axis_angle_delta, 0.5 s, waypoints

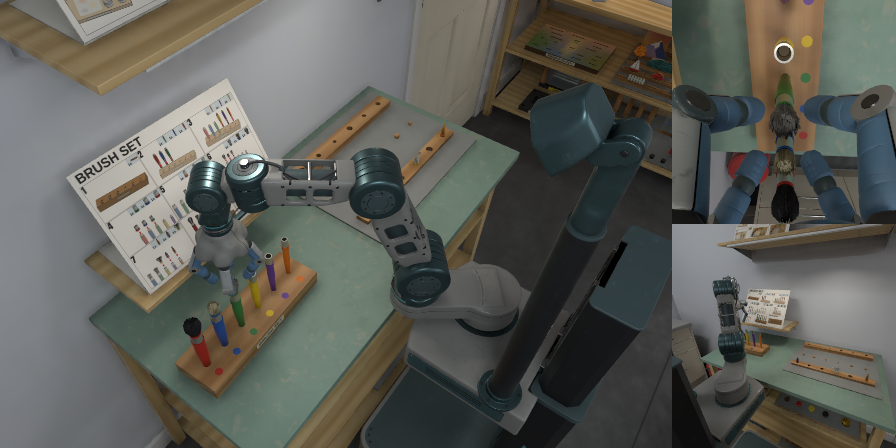R 497 353 239, 1 0 -100, -74 68 -1, 50, tips 0 -34 157, 35 0 158, 0 34 157, -34 0 157. Base. Camera -86 751 1184, 39 -52 -76, -80 -60 0

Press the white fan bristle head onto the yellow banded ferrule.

position: -0.2 -0.4 0.4; rotation: -0.62 0.72 -0.32 0.1; gripper: 5.0; thumb: 0.0 0.0 0.0; index: -0.1 0.0 -0.1; middle: 0.0 0.0 0.0; ring: -0.1 0.0 0.0
base: 0.0 0.0 0.0
